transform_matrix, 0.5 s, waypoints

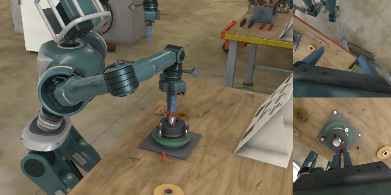R 423 -148 165, 0 0 -100, 50 -86 0, 10. L 325 329 295, 0 0 -100, 0 100 0, 110. Base. Camera 371 -1418 822, -3 90 -44, 100 4 2
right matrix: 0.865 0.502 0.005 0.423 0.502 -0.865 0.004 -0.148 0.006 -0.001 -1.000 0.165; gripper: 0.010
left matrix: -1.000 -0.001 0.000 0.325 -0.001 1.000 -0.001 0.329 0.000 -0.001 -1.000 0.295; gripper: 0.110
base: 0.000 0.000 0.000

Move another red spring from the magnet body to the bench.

right matrix: 0.932 0.362 -0.007 0.366 0.362 -0.932 0.000 -0.222 -0.007 -0.003 -1.000 0.097; gripper: 0.000
left matrix: -1.000 -0.001 0.000 0.326 -0.001 1.000 0.000 0.328 0.000 0.000 -1.000 0.295
